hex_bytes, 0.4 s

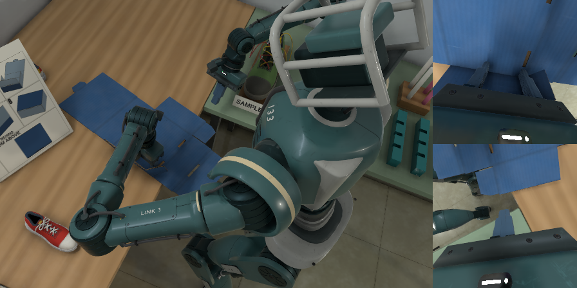R 131 978 811, -22 93 -30, -80 0 60, 0. L -74 1023 591, 0 100 0, 79 0 -61, 65. Base. Camera 1838, 11 83 55, 99 -13 0

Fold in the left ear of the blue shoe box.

800800800800800800FFF8DD70E7F3800800800686800800800
